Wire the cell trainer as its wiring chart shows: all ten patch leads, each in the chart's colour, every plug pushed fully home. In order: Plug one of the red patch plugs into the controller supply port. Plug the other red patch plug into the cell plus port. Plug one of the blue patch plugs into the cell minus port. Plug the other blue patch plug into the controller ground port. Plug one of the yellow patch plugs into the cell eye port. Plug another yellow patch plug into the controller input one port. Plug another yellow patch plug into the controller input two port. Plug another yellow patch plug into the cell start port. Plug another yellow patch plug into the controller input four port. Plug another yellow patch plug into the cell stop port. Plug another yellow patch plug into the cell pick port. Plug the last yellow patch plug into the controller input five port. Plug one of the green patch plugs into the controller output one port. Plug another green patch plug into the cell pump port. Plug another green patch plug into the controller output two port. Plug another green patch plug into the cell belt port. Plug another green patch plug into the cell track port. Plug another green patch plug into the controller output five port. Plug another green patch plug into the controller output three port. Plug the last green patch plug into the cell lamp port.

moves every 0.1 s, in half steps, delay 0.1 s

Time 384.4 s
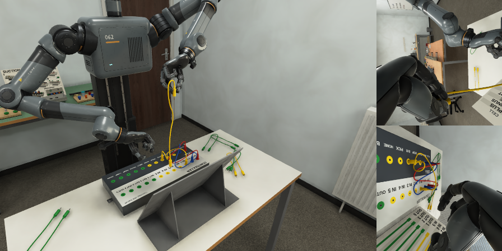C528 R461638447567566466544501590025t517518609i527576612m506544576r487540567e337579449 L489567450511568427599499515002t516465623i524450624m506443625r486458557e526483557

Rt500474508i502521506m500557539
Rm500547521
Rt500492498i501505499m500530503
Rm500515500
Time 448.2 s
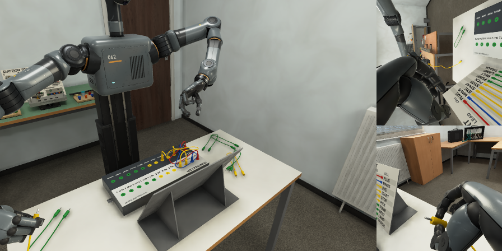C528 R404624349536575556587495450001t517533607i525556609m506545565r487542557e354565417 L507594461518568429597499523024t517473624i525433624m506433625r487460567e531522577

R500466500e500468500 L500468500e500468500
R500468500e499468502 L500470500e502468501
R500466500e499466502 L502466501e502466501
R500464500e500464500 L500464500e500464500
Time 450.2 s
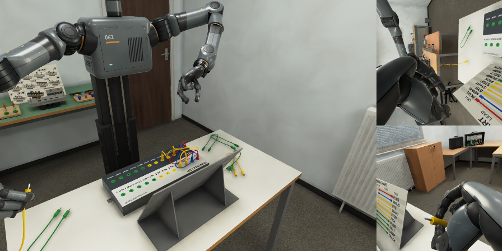C528 R405603350541569560586492450001t516533607i525556609m506545565r487542557e357548416 L505581461518568429597499523024t517473624i525433624m506433625r487460567e533506575

R512454507516498482500 L477534502
R512444507515498483500 L478534501
R513440510513498487500 L478534501
R512438512512498488500 L477536500
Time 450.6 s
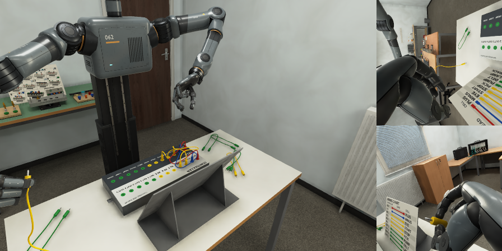C528 R408593351548556567586486450001t516533607i525556609m506545565r487542557e360547415 L500589461518568429597499523024t517473624i525433624m506433625r487460567e535513573

R510438513511498490500e472498511 L478536498
R513440517508496491500 L479536496498500499500
R515444521507496493500e470504514 L479536499
R520444524505494496500 L480536502
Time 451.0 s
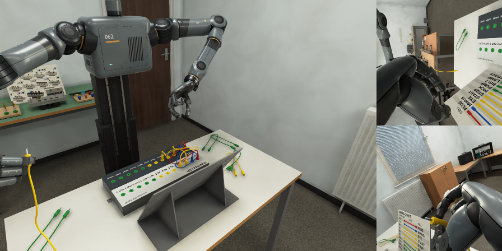C528 R410580355551547572585483451001t516533607i525556609m506545565r487542557e354546417 L495597460518568429597499523024t517473624i525433624m506433625r487460567e537523571

R523444528501494498500e472504515 L480536502
R523446531501494498500 L479536499
R525450532501492498500e478500512 L479536499
R524452534500492500500e482506510 L481532500
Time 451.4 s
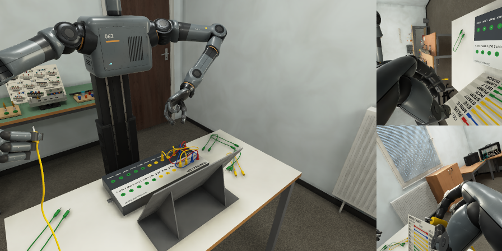C528 R415568361548544575587482454001t516533607i525556609m506545565r487542557e347546420 L491605460518568429597499523024t517473624i525433624m506433625r487460567e537533570

R525450536500494500500 L483526501
R528454538500494500500e484502511 L487518502
R530456542500492500500e492510509 L491514499
R533460542501494498500
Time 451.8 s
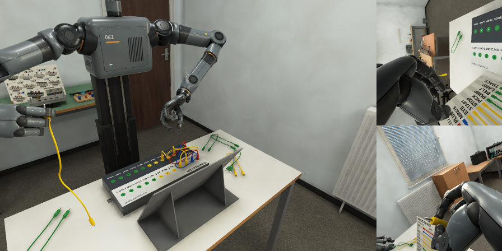C528 R421557368544545578590483459001t516533607i525556609m506545565r487542557e343547422 L487611460518568429597499523024t517473624i525433624m506433625r487460567e536540570

R534462537501494498500
R535464538500494500500
R536464541500494500500 L499500502
R535466543500492500500
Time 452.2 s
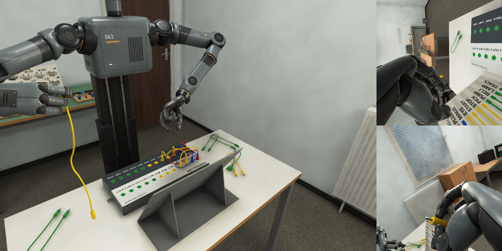C528 R428549377540545580591482464001t516533607i525556609m506545565r487542557e342547423 L487612460518568429597499523024t517473624i525433624m506433625r487460567e536541569

R535468543500492500500
R538470545500494500500
R541472544501494498500
R542474542501492498500e507492493
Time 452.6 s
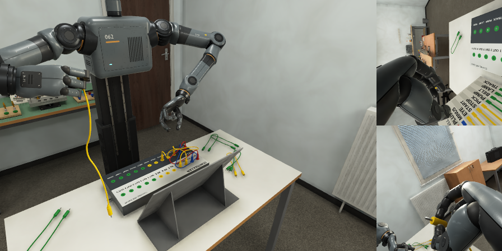C528 R436542387536545582593483469001t516533607i525556609m506545565r487542557e342546423 L487612460518568429597499523024t517473624i525433624m506433625r487460567e536541569

R544478543500492500500
R545478544500494500500
R547478545500494500500
R545482544500494500500
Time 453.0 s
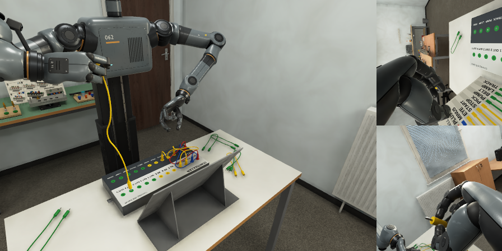C528 R446537396531544584595483474001t516533607i525556609m506545565r487542557e344545421 L487612460518568429597499523024t517473624i525433624m506433625r487460567e536541569

R545484544500494500500
R547484545500494500500
R547484543501496498500e521496489
R547486543501496498500
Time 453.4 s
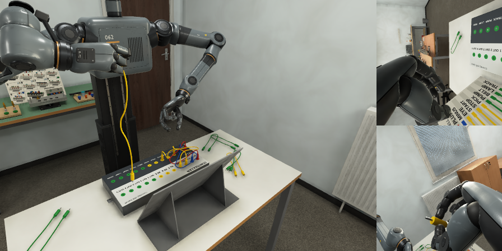C528 R456533406526545585596483479001t516533607i525556609m506545565r487542557e349545418 L487612460518568429597499523024t517473624i525433624m506433625r487460567e536541569

R548486544500494500500
R549486542498494499500
R549488542498494499500
R548490541500496500500
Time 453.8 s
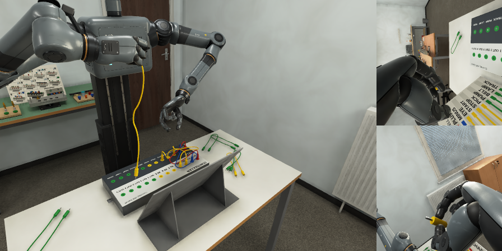C528 R466530416523544587597482484001t516533607i525556609m506545565r487542557e356545416 L487612460518568429597499523024t517473624i525433624m506433625r487460567e536541569

R546492540500496500500
R545494542500494500500e535496489
R547494543500494500500
R544496536500496500500
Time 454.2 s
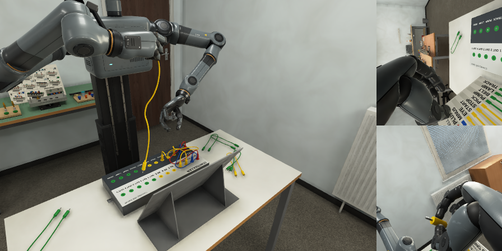C528 R476528425519545588598483488001t516533607i525556609m506545565r487542557e364545413 L487612460518568429597499523024t517473624i525433624m506433625r487460567e536541569

R538498530
R529498522500498500500t502504498i500497499
R517498515
R507498507
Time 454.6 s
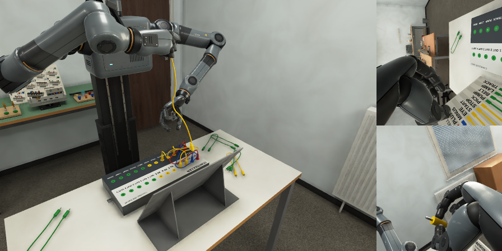C528 R485528432516545588598483491001t517533607i525556609m506545565r487542557e372545411 L487612460518568429597499523024t517473624i525433624m506433625r487460567e536541569

hold
hold
hold
hold
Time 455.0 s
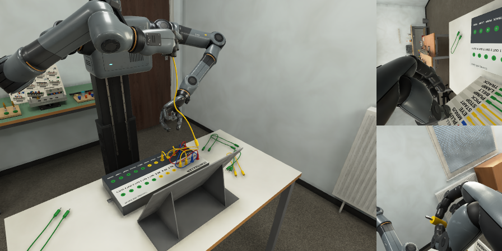C528 R486527433516545588598483491001t517533607i525556609m506545565r487542557e373545411 L487612460518568429597499523024t517473624i525433624m506433625r487460567e536541569

hold
hold
hold
hold
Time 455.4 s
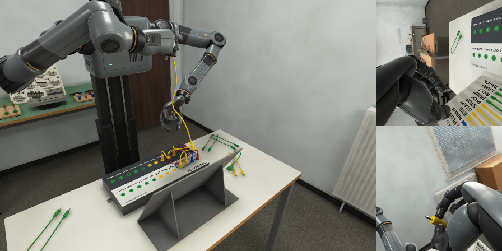C528 R486527432516545588598483491001t517533607i525556609m506545565r487542557e373545411 L487612460518568429597499523024t517473624i525433624m506433625r487460567e536541569

hold
hold
hold
hold
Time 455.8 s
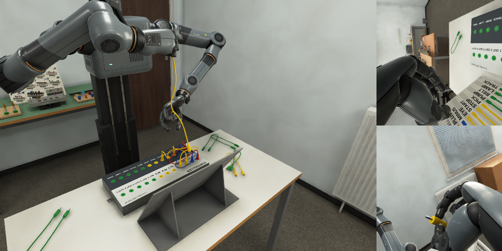C528 R486527432516545588598483491001t517533607i525556609m506545565r487542557e373545411 L487612460518568429597499523024t517473624i525433624m506433625r487460567e536541569

hold
hold
hold
hold
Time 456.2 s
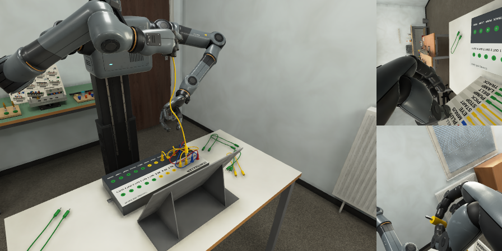C528 R486527432516545588598483491001t517533607i525556609m506545565r487542557e373545411 L487612460518568429597499523024t517473624i525433624m506433625r487460567e536541569

hold
hold
hold
hold
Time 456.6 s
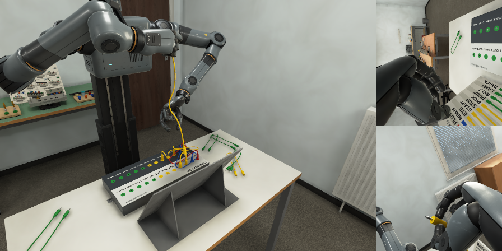C528 R486527432516545588598483491001t517533607i525556609m506545565r487542557e373545411 L487612460518568429597499523024t517473624i525433624m506433625r487460567e536541569

hold
hold
hold
hold
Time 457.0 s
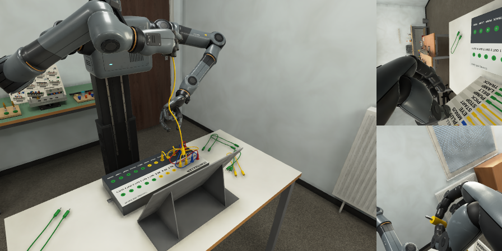C528 R486527432516545588598483491001t517533607i525556609m506545565r487542557e373545411 L487612460518568429597499523024t517473624i525433624m506433625r487460567e536541569

hold
hold
hold
hold
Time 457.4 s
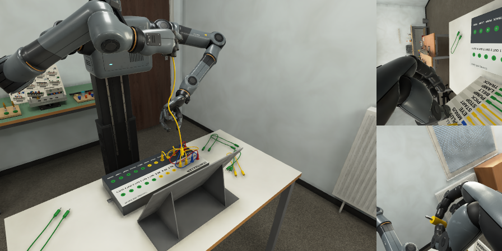C528 R486527432516545588598483491001t517533607i525556609m506545565r487542557e373545411 L487612460518568429597499523024t517473624i525433624m506433625r487460567e536541569

hold
hold
hold
Rt501503499i500496497
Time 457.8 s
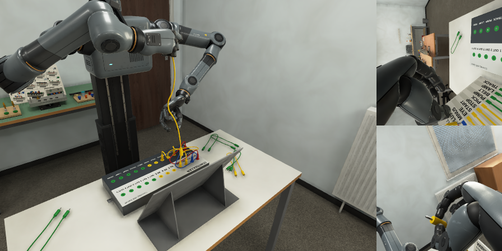C528 R486527432516545588598483491001t517533607i525556609m506545565r487542557e373545411 L487612460518568429597499523024t517473624i525433624m506433625r487460567e536541569

hold
hold
hold
hold
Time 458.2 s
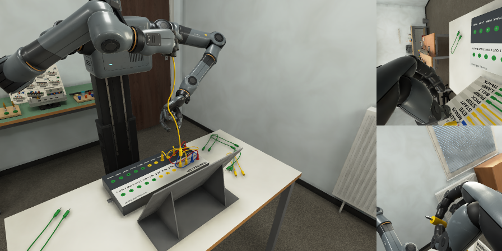C528 R486527432516545588598483491001t517533607i525556608m506545565r487542557e373545411 L487612460518568429597499523024t517473624i525433624m506433625r487460567e536541569

hold
hold
hold
L506510487t500503500i500497500m500497500
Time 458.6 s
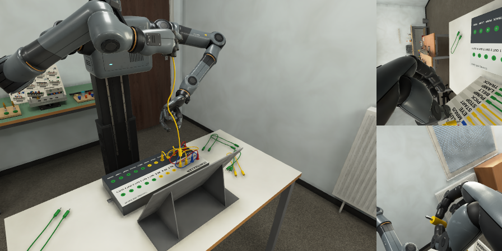C528 R486527432516545588598483491001t517533607i525556608m506545565r487542557e373545411 L487612460518568429597499523024t517473624i525433624m506433625r487460567e536541569

L510520473t500506500i501494500m500494500
L512526461501502498500
L517530454502500497500
L518528448502500497500
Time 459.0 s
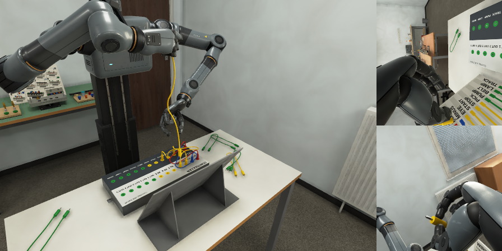C528 R486527433516545588598483491001t517533607i525556608m506545565r487542557e373545411 L489616455518568429597498523033t517478624i526428624m506428625r487460567e537544564

L517526445502500497500
L518514441
R499500502 L515506441501500498500
L514500447501500498500
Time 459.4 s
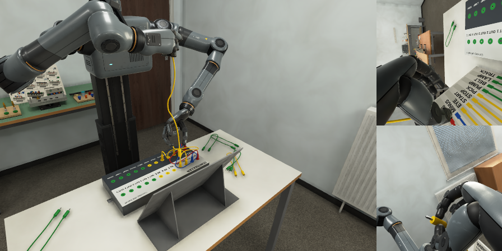C528 R486527432516545588598483491001t517533607i525556608m506545565r487542557e373545411 L493621443519568430597496523035t517479624i526427624m506427625r487460567e537546552

L512502453
L508500465
L504500479
L504500490
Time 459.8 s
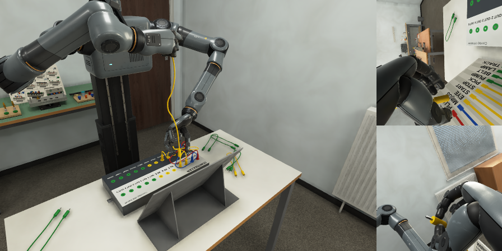C528 R486528432516545588598483491001t517533607i525556608m506545565r487542557e373545411 L495622433520569430597495522035t517479624i526427624m506427625r487460567e537545542

hold
hold
hold
hold
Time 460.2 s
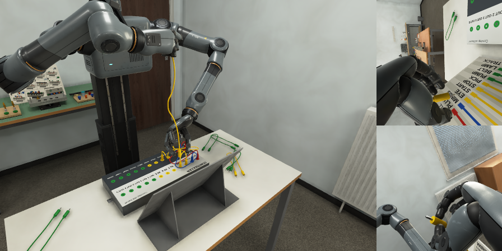C528 R486528433516545588598483491001t517533607i525556608m506545565r487542557e373545411 L496622431520569430597495523035t517479624i526427624m506427625r487460567e537545540

L496500500
L494500499t500496500i500502500m500503500
L494500499t500494500i500504500m500505500
Li500504500m500505500
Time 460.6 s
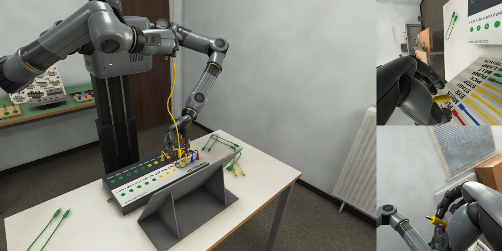C528 R486528433516545588598483491001t517533607i525556608m506545565r487542557e373545411 L495622431520569430597495523034t517478624i526427624m506428625r487460567e536545540

Lt500496500i500504500m500505500
Lt500496500i500504500m500505500
Li500504500m500505500
Lt500497500i500504500m500506500
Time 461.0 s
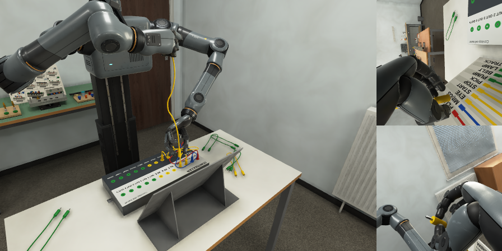C528 R486528433516545588598483491001t517533607i525556608m506545565r487542557e373545411 L495622431520569430597495523022t517472624i525432624m506435625r487460567e536545540

Lt500496500i500504500m500506500
Lt500496500i500504500m500506500
Lt500496500i500504500m500506500
Lt500496500i500504500m500506500
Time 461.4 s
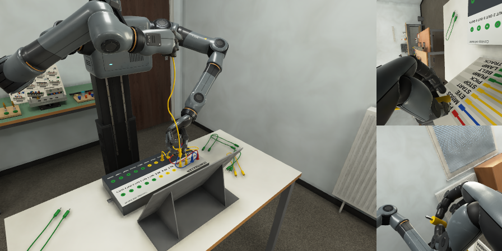C528 R486528433516545588598483491001t517533607i525556608m506545565r487542557e373545411 L495622431520569430597495523012t517468624i525437624m506442625r487460567e536545540

Lt500501500i500505500m500501499
Li500505500
Li500505500
Li500505500
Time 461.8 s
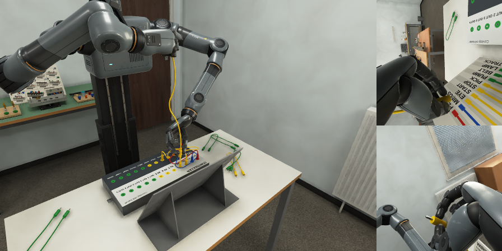C528 R486528433516545588598483491001t517533607i525556608m506545565r487542557e373545411 L495622431520569430597495523009t517468624i524443625m506444625r487460567e536545540

Lt500495499i500501499m500502499
Lt500490498i500502499m500504499r500500498
Lt500492498m500503499r500500497
Lt500492498m500503499
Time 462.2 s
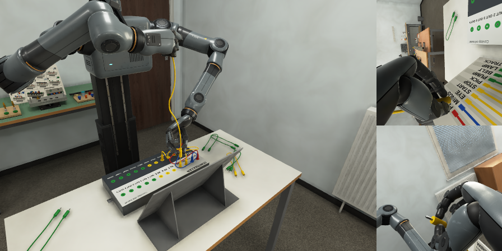C528 R486528433516545588598483491001t517533607i525556608m506545565r487542557e373545411 L495622431520569430597495523007t517468624i524445625m506444624r487460566e536545540

Li500503499m500504499r500500497
Lr500500497
hold
Li500503499m500504498r500500497
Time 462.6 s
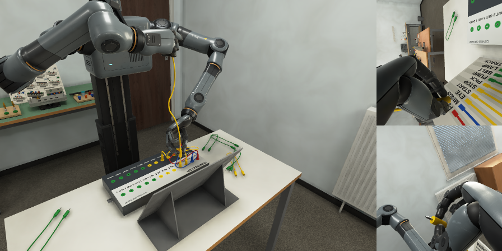C528 R486528433516545588598483491001t517533607i525556608m506545565r487542557e373545411 L495622431520569430597495523006t517467624i524445625m506444625r487459562e536545540

R498502499498500499500
R490510487493500496500 L500496507
R480522476485500493500 L502490513t501492498r500499499
R472534466479500489500 L503484518
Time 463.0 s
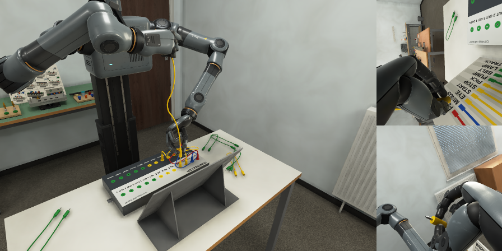C528 R485529431517546587598481491001t517533607i525556608m506545565r487542557e372546411 L495622432520569430597495523006t517467624i524445625m506444625r487459559e537545541

R466542463472500488500 L502478523500502500500
R466548463471500487500e463506510 L504478524
R469550467471500487500 L504478524
R471552468471500487500 L504478524499502502500
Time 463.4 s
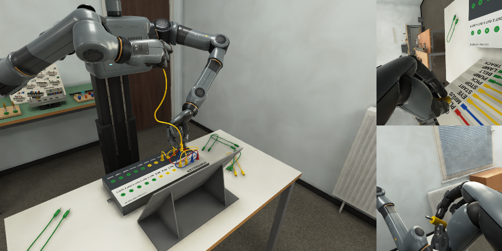C528 R479538423522560577596471496001t517533607i525556608m506545565r487542557e365548413 L496617436519568430597495522005t517466624i524445625m506444625r487459559e538541545

R472552469472500488500 L504476521
R473556472470498488500 L504476521
R474558477471496489500 L502476520500502500500
R474562477470496491500 L500474519
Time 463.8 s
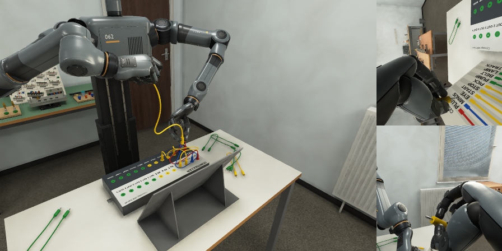C528 R473550416528573562592461503001t517533607i525556608m506545565r487542557e358551417 L497612441518568429598496521005t517466624i524445625m506444625r487459559e539536550

R477564476470494491500 L499472516
R478564479470494491500e479514515 L499472513501502503500
R478568482472494492500 L495468511
R481568486472494492500 L496470510
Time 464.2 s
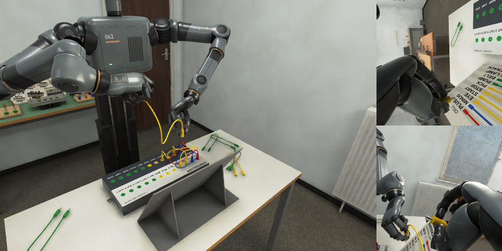C528 R467564410532583546589457516001t517533607i525556608m506545565r487542557e353555420 L496606445517568429598496520005t517466624i524445625m506444625r487459559e539530553

R485570491471494489500 L496470507500502500500
R490570496470494491500 L494470506
R494570501470492491500e485516517 L496470507
R500570507470490491500 L495470509
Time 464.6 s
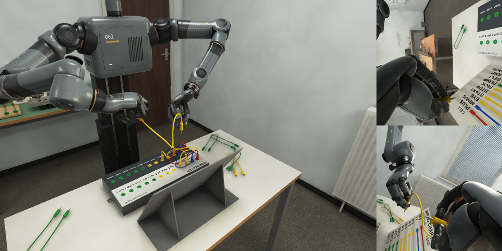C528 R464579408537589529585455529001t517533607i525556608m506545565r487542557e349560425 L495600446516568429598497519005t517466624i524445625m506444625r487459559e539524555

R504570509472490492500 L496470507499502502500
R510572513472490492500 L494470506
R514572516472490492500 L495470504
R517570518471488494500 L497468505500502500500
